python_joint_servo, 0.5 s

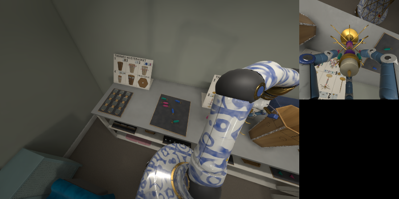R joints -16 34 -63 92 31 73 -135, 472 -220 1104, 0 -1 -100, 13 99 -1, 62, tips 0 -39 141, 34 19 142, -34 19 141. Torso joints 590. Base. Head 20 52. Camera 11 177 1608, 58 21 -79, 34 -94 0
arm.servo_j([-0.276, 0.601, -1.105, 1.611, 0.549, 1.276, -2.363])
arm.gripper.move(0.062)
arm.move_thumb(0.000, -0.039, 0.141)
arm.move_index(0.034, 0.019, 0.142)
arm.move_middle(-0.034, 0.019, 0.141)
torso.move(0.590)
base.move(0.000, 0.000, 0.000)
head.move(0.348, 0.908)

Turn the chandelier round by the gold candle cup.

arm.servo_j([-0.271, 0.610, -1.087, 1.644, 0.560, 1.232, -2.373])
arm.gripper.move(0.028)
arm.move_thumb(0.000, -0.027, 0.132)
arm.move_index(0.015, 0.009, 0.132)
arm.move_middle(-0.015, 0.009, 0.132)
